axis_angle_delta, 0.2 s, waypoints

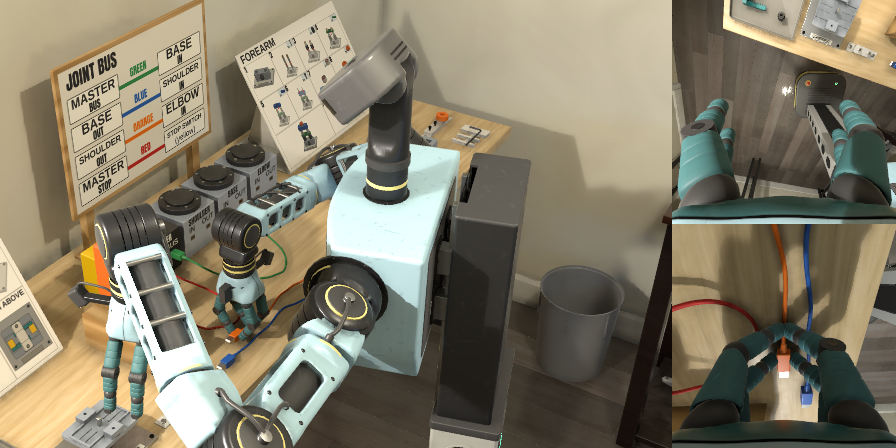R 336 -140 15, -1 -3 -100, -94 33 0, 0, tips 19 -5 131, 19 5 132, -19 12 130, -19 -13 130. L 303 330 312, 0 0 -100, 0 -100 0, 112, tips 19 66 131, 19 -66 131, -19 -66 131, -19 66 131. Base. Camera -185 1251 1221, 20 -81 -55, -97 -25 2

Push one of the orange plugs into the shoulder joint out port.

right position: 0.0 -0.1 0.1; thumb: 0.0 2.5 -1.7; index: 0.0 -3.8 -2.9; middle: 0.0 -3.5 -2.3; ring: 0.0 3.4 -2.2
left position: 0.0 0.0 0.0; rotation: 0.61 -0.78 -0.10 0.1
base: 0.0 0.0 0.0
